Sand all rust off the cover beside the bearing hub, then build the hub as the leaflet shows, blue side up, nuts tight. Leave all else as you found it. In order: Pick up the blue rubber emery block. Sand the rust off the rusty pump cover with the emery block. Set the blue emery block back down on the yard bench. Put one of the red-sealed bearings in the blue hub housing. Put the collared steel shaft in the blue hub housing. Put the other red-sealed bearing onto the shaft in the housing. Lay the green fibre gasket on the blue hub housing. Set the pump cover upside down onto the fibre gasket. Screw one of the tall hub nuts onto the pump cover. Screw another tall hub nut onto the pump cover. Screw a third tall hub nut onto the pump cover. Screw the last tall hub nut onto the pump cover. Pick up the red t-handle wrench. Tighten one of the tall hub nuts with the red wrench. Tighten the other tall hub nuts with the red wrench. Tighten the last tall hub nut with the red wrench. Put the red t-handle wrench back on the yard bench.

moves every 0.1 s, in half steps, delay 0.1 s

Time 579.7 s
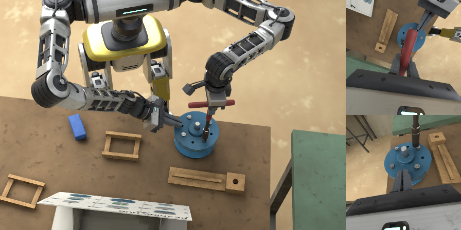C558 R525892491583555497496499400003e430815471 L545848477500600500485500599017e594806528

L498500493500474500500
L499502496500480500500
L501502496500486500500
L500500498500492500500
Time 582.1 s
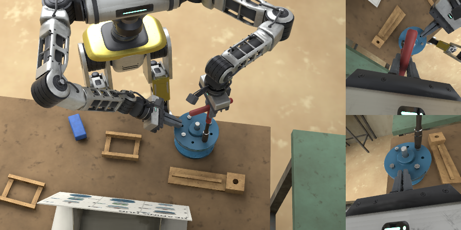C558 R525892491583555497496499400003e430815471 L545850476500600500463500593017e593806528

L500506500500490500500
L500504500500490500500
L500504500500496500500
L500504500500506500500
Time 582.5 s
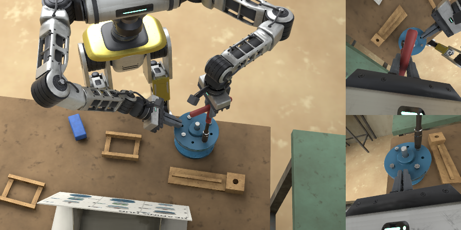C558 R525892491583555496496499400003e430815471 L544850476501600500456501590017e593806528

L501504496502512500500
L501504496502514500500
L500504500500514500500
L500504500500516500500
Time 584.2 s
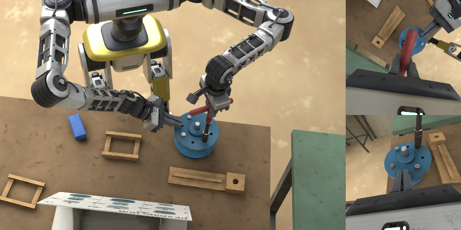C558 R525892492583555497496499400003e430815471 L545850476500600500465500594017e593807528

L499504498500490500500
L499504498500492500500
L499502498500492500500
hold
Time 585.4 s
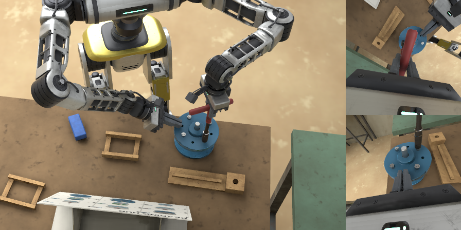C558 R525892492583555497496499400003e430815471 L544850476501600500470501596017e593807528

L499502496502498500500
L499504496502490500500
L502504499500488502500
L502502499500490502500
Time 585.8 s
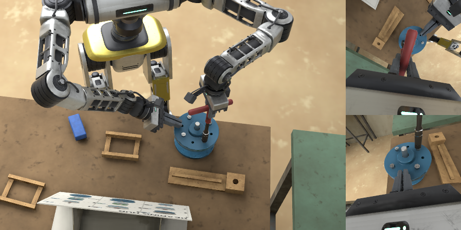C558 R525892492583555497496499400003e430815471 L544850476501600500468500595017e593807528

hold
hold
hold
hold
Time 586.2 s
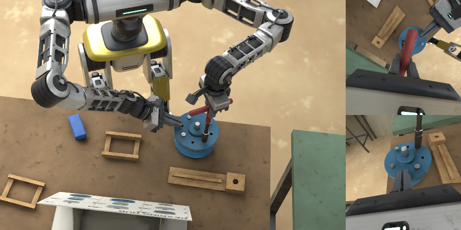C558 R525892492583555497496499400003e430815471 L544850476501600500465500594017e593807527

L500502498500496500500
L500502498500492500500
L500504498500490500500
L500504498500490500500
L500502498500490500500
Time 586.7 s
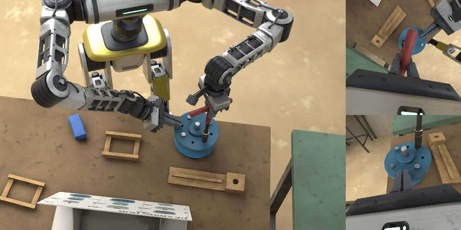C558 R525892492583555497496499400003e430815471 L544850476501600500460500592017e593807527

L500502498500492500500
L502502500498500501500
L502504500498510501500
L500504498500514500500
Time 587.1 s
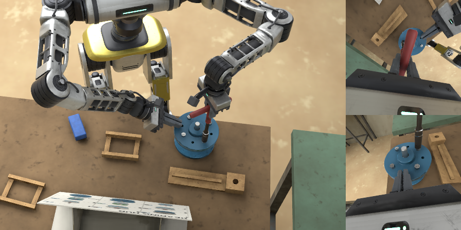C558 R525892492583555497496499400003e430815471 L544850476501600500457500590017e593807528

L500502498500514500500
L500502498500514500500
L500504498500514500500
L500504498500514500500
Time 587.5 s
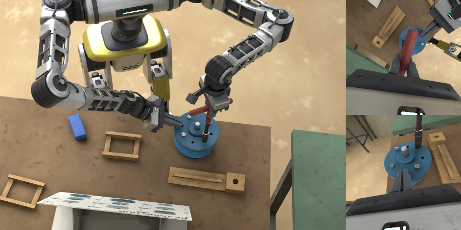C558 R525892492583555497496499400003e430815471 L544850476500600500467500594017e593808528

L500502498500510500500
L500498498500500500500
L500500500500492500500
L500502500500488500500
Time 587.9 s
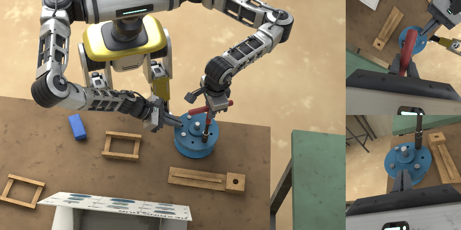C558 R525892491583555497496499400003e430814471 L544850476501600500472500596017e593808528

L500504498500490500500
L500504498500494500500
L500504500
L500502500
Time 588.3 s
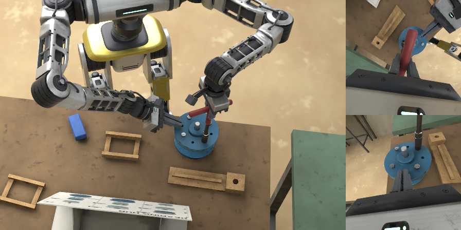C558 R525892491583555497496499400003e430814471 L544851476501600500465500594017e593808528

hold
hold
L500500498500506500500
L500500498500512500500
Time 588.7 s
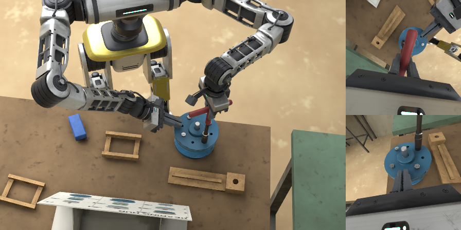C558 R525892491583555497496499400003e430814471 L544852476501600500467500594017e593809528

L500498500500518500500
L500498500500522500500
L500500500500526500500
L500500500500530500500
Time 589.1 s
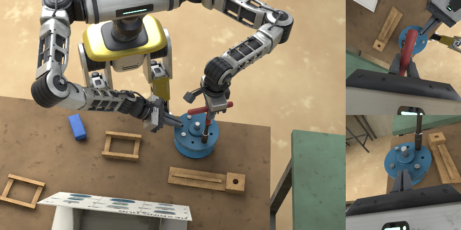C558 R525892491583555497496499400003e430814471 L544852476501600500482500598017e593809528

L500500500500532500500
L500500500500534500500
L503500497501534502500
L505500497501532502500
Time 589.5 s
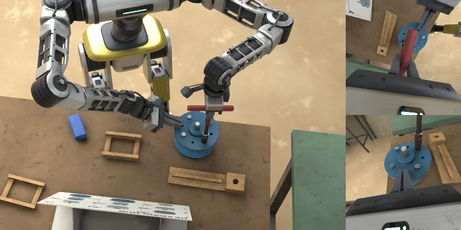C558 R525892491583555497496499400003e430814471 L544852476501600500503500600017e593809528

L500500500500532500500
L500500502498534500500
L500500500500534500500e500494500
L501500496502532500500
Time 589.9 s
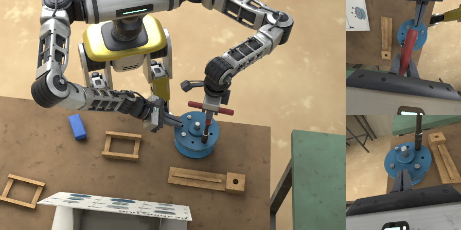C558 R525892491583555497496499400003e430814471 L544852476500600499527501596017e593810528

L500500500500532500500
L500498500500534500500
L500500500500534500500
L500500500500534500500
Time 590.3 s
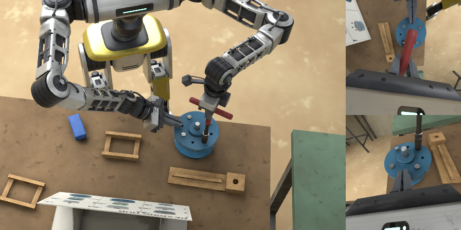C558 R525892491583555497496499400003e430814471 L544852476500600500552500585017e593810528

L500498500500534500500
L501498502500534500500
L502500499502534500500
L502500499502534500500
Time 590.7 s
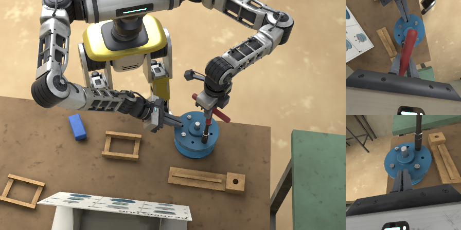C558 R525892491583555497496499400003e430814471 L544852476500600500572501570017e594810528

L498500500500532498500
L502500500500534500500
L502500500500534500500
L502500500500534500500
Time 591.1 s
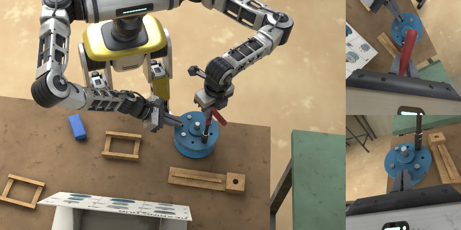C558 R525892491583555497496499400003e430814471 L544852476499600500586501551017e594811528

L498500500500534498500
L499500498502534499500e500494500
L502498499502534500500
L502498500500534500500
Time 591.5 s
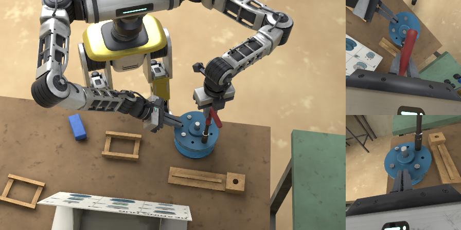C558 R525892491583555497496499400003e430815471 L544852476500600500596500529017e593810528

L502498500500534500500
L502498500500534500500
L502498500500534500500
L500498500500536498500
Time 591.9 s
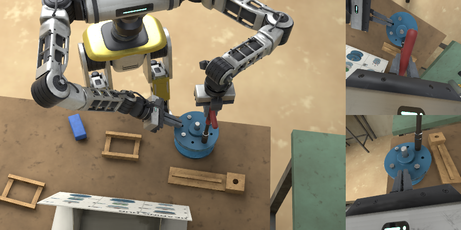C558 R525892491583555497496499400003e430814471 L544852476499600500600501506017e594811528

L500498500500538498500
L502498499502538500500
L502498500500538500500
L502498500500534500500
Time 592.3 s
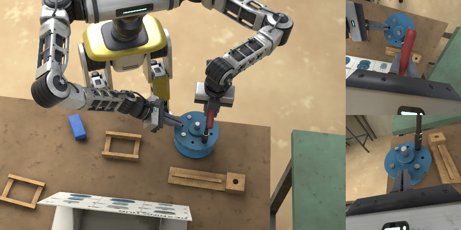C558 R525892491583555497496499400003e430814471 L544852476499600500599501483018e593811528

L502498500500530500500
L500498500500526498500
L500498500500516498500
hold
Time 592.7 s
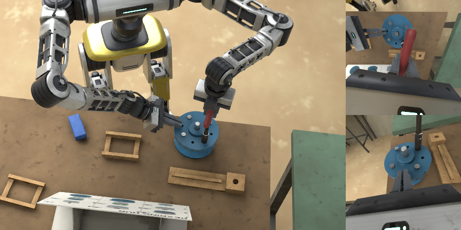C558 R525892491583555497496499400003e430814471 L544852476500600500594500465018e593812528

L502498500500504500500
hold
hold
L500498498500506498500
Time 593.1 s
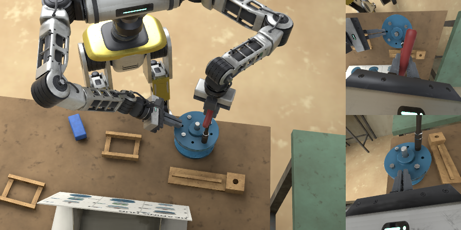C558 R525892491583555497496499400003e430814471 L544852477499600500593500464018e594812528

L499498498500512498500
L502498499500514500500
L502498499500514500500
hold
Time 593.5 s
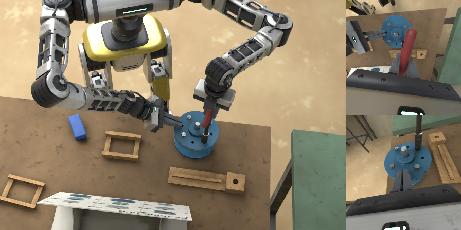C558 R525892491583555497496499400003e430814471 L544852476499600500590501457018e593812527

hold
L502498499500508500500
L502498499500512500500
L502498499500514500500e501492502
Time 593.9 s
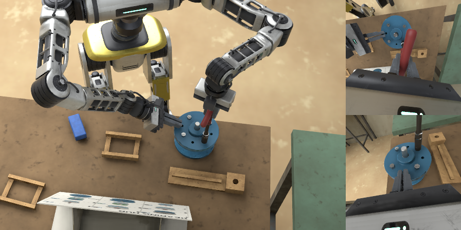C558 R525892491583555497496499400003e430814471 L545852476499600500589501454018e593812527

L498498500500514498500
hold
hold
hold
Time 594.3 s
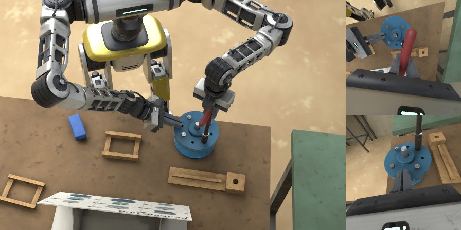C558 R525892491583555497496499400003e430814471 L544852476500600500586500449018e593811527

L502498500500508500500
L502498499500512500500
L500498498500514500500
L500498498500514500500
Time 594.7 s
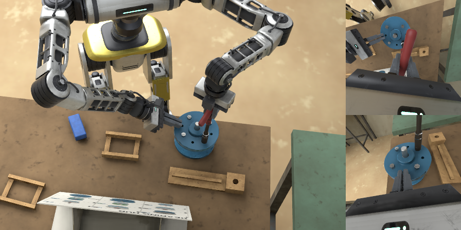C558 R525892491583555497496499400003e430814471 L544852476500600500583500444018e593811527

L500498498500510500500
hold
hold
L502498499500508500500
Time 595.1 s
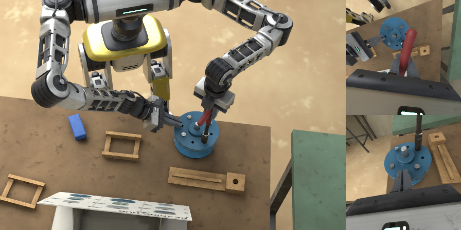C558 R525892491583555497496499400003e430814471 L544852476500600501581501441018e593811527

L500498500500512500500
L500498500500512500500e497522495
Re507502498 L500498500500510500500e494544492
hold
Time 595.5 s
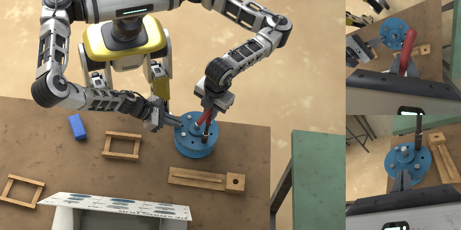C558 R525892491583555497496499400003e430815471 L544852476500600500577500437018e593816526

hold
L502498500500504500500
hold
hold
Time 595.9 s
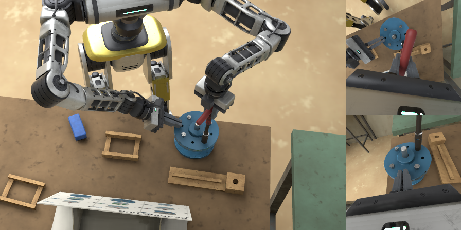C558 R525892491583555497496499400003e430814471 L544852476499600500577501436017e592817526

Le497512497
L502498500
hold
L501498502
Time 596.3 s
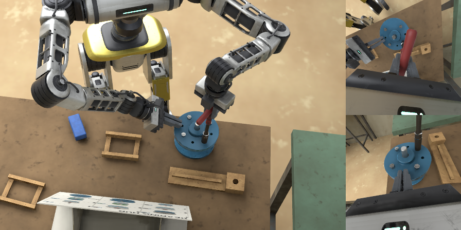C558 R525892491583555497496500400003e430814471 L545852477499600500576501435017e592819526

hold
hold
L502498500
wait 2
L504498499502500500500
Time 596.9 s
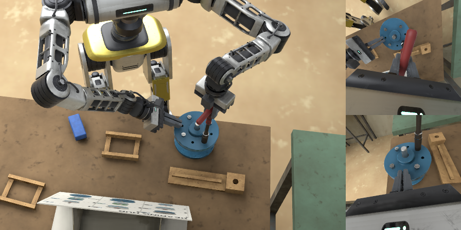C558 R525892491583555497496499400003e430814471 L545852477499600500576501435017e592819526

hold
L504500501e500506500
L503500503
hold
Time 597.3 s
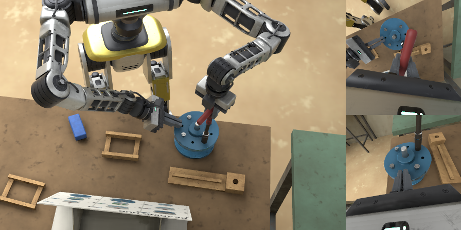C558 R525892491583555497496499400003e430815471 L545852477498600500577501436017e593820527

hold
L501500502500496498500
L501500502500490498500e500490500
L500500500
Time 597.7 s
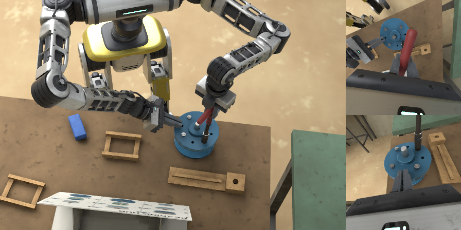C558 R525892491583555497496500400003e430814471 L545852477499600500579501439017e593819527

L500500498502496499500e502484500
hold
hold
hold
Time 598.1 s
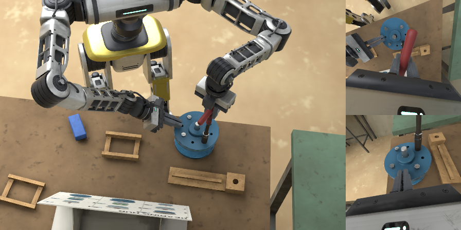C558 R525892491583555497496500400003e430815471 L545852477499600500580501440017e593817527

hold
L500496498
L500492498e502484500
L500488498
L502486500e501480502
L502488500
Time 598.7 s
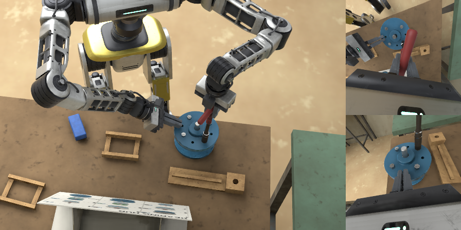C558 R525892491583555497496499400003e430815471 L545851477499600501580501440017e593815527

L502490499e501480502
L500494498
hold
hold
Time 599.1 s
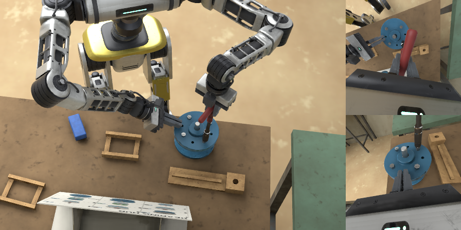C558 R525892491583555497496499400003e430814471 L545849477499600501580501440017e593811527

hold
L500498498500486500500
L500498502498468500500
L498500501498446500500
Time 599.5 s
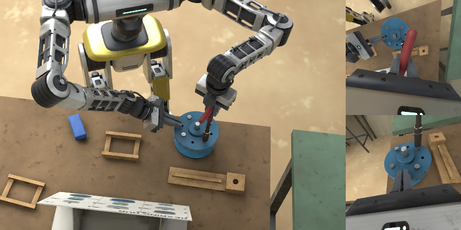C558 R525892491583555497496499400003e430814471 L545849477499600501584501446017e593812527

L500500500500428500500
L500500498502414500500e500494500
L498500500500404500500
L499500498500398500500
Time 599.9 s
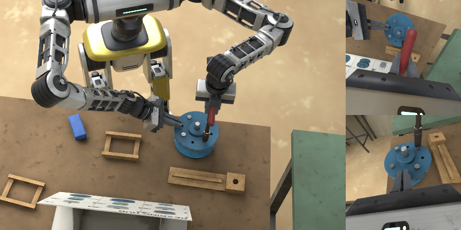C558 R525892491583555497496499400003e430814471 L545849477500600500600500508017e593811528

L498500500500396500500
L498500500500398500500e501492502
L498500500500400500500
L500498500500406500500
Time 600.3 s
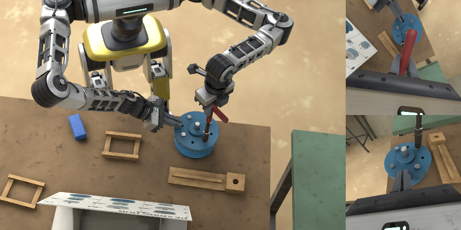C558 R525892491583555497496499400003e430814471 L544849477500600499568501574017e593810528

L498500500500416500500
L499500498500430500500
L503500495501444502500
L501498494502462500500
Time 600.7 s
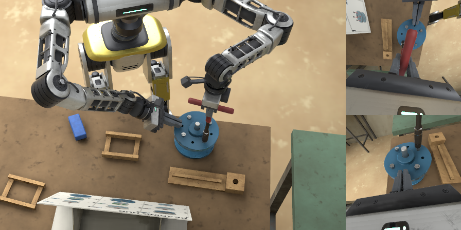C558 R525892491583555497496499400003e430814471 L544849476500600499525501597017e593810527

L500500500500478500500e501492502
L499500504498490500500
L502498500500496500500
hold
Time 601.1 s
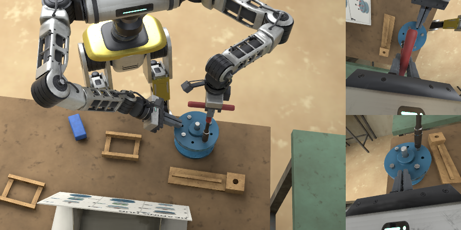C558 R525892491583555497496499400003e430814471 L544849476500600499510501599017e593809528

hold
hold
L498502500
hold
hold
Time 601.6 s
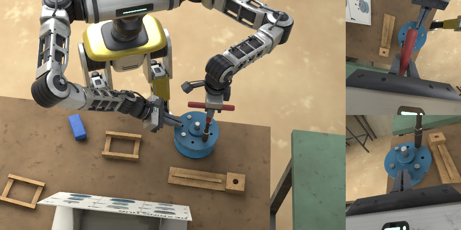C558 R525892491583555497496499400003e430814471 L544849476500600500510500599017e593809527

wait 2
L500500498
L499502498
hold
L500500498
hold
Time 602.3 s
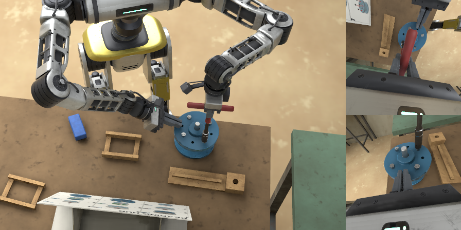C558 R525892491583555497496499400003e430814471 L544850476500600500510500599017e593810527

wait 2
L500500500500496500500
L500502500500492500500
L500504498500490500500
L500506498500490500500
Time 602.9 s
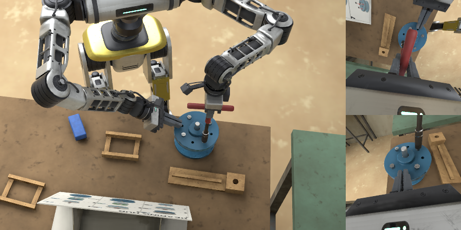C558 R525892491583555497496499400003e430814471 L544850476500600500505500600017e593810527

L500506498500490500500
L500506500500492500500
L500504500500500500500
L504504499500510502500
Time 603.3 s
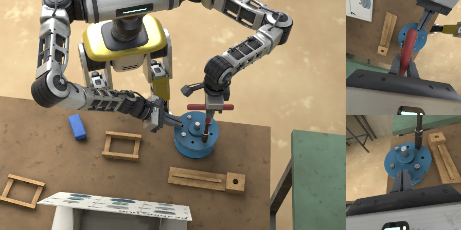C558 R525892491583555496496499400003e430814471 L544850476500600500501500600017e593810527

L504504499500514502500
L500504498500514500500
L499504498500514498500
L500504498500514500500
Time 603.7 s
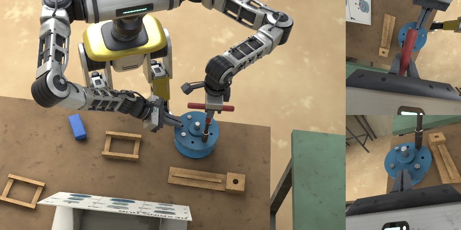C558 R525892492583555497496499400003e430814471 L544850476500600500510500600017e593810527

L500504498500514500500
L501504502498510500500
L501504502498502500500
L502504499500492500500
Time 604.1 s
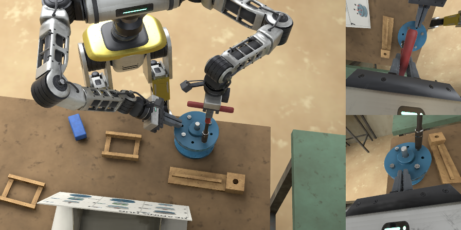C558 R525892491583555497496499400003e430814471 L544850476500600499517501598017e593810528

L503504497502488500500
L500504498500490500500
L500504498500494500500
hold
